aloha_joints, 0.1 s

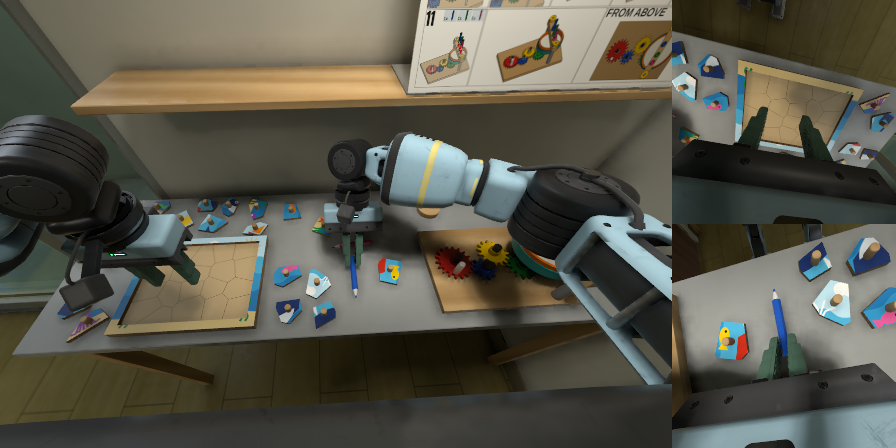R joints 110 14 -90 74 105 -99 61, 472 -53 784, -49 -1 -87, 0 100 -1, 11. L joints 108 57 -69 132 91 -102 73, 393 238 892, 0 0 -100, 0 100 0, 45. Torso joints 342. Base. Head -3 52. Camera 211 -4 1236, 62 -3 -78, -5 -100 0
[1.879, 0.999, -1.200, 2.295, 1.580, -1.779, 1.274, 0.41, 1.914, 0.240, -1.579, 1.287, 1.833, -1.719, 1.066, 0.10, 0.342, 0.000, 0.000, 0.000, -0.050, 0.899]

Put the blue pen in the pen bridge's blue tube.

[1.878, 0.998, -1.201, 2.296, 1.579, -1.779, 1.275, 0.41, 1.970, 0.310, -1.584, 1.422, 1.830, -1.708, 1.086, 0.00, 0.343, 0.000, 0.000, 0.000, -0.052, 0.899]
